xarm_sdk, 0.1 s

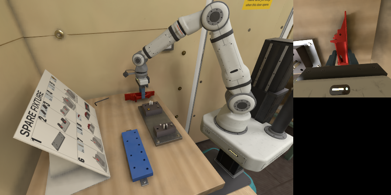R 416 -362 30, 0 0 -100, -17 -99 0, 34. Camera 722 318 473, -38 -76 -53, -89 46 -2
arm.set_servo_cartesian([416.3, -361.9, 30.0, -179.9, 0.2, -9.8])
arm.set_gripper_position(265)

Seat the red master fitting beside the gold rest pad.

arm.set_servo_cartesian([415.5, -361.5, 35.7, -179.9, 0.2, -9.9])
arm.set_gripper_position(179)
